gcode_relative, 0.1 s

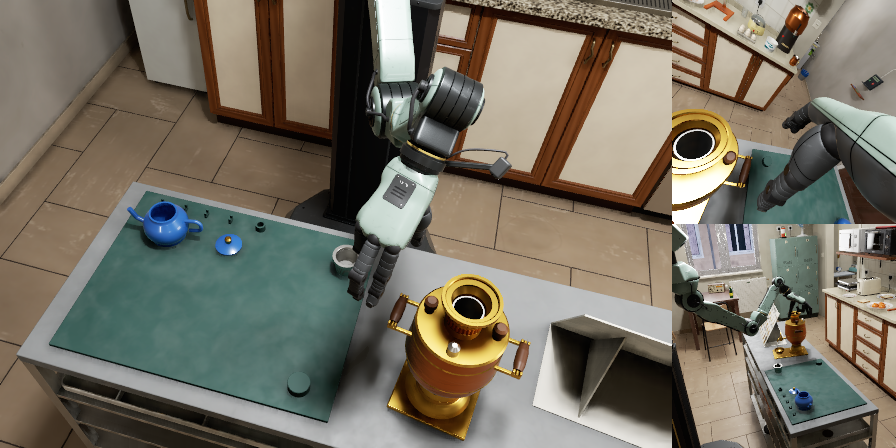R 725 230 341, 1 0 -100, 95 -32 1, 115, tips 20 -12 148, 31 122 150, 8 125 150, -13 48 79. Base. Camera 1274 299 1093, -61 -18 -77, -33 94 4

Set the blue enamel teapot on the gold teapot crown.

G91 G1 X-4.1 Y-18.5 Z-5.7 A-0.1 B0.0 C0.9 S115.2
